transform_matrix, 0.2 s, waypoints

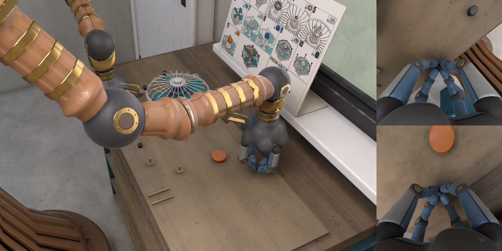R 731 -300 31, 0 0 -100, 100 1 0, 13, tips 0 -16 179, 19 -2 180, 0 17 179, -17 0 179. L 410 60 31, 1 0 -100, 0 -100 0, 14, tips 0 17 179, 19 1 180, 0 -17 179, -17 0 179. Base. Camera 230 -881 819, 33 68 -65, 90 -43 0
right matrix: -0.005 1.000 -0.002 0.731 1.000 0.005 0.003 -0.300 0.003 -0.002 -1.000 0.031; gripper: 0.013; thumb: 0.000 -0.016 0.179; index: 0.019 -0.002 0.180; middle: 0.000 0.017 0.179; ring: -0.017 0.000 0.179
left matrix: 1.000 0.002 0.009 0.410 0.002 -1.000 0.001 0.060 0.009 -0.001 -1.000 0.031; gripper: 0.014; thumb: 0.000 0.017 0.179; index: 0.019 0.001 0.180; middle: 0.000 -0.017 0.179; ring: -0.017 0.000 0.179
base: 0.000 0.000 0.000

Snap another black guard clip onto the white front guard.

right matrix: -0.003 1.000 -0.003 0.732 1.000 0.003 -0.003 -0.302 -0.003 -0.003 -1.000 0.028; gripper: 0.000; thumb: 0.000 -0.012 0.179; index: 0.012 0.000 0.179; middle: 0.000 0.011 0.179; ring: -0.011 0.000 0.179
left matrix: 1.000 0.002 0.001 0.407 0.002 -1.000 0.002 0.060 0.001 -0.002 -1.000 0.028; gripper: 0.000; thumb: 0.000 0.012 0.179; index: 0.012 0.000 0.179; middle: 0.000 -0.011 0.179; ring: -0.011 0.000 0.179
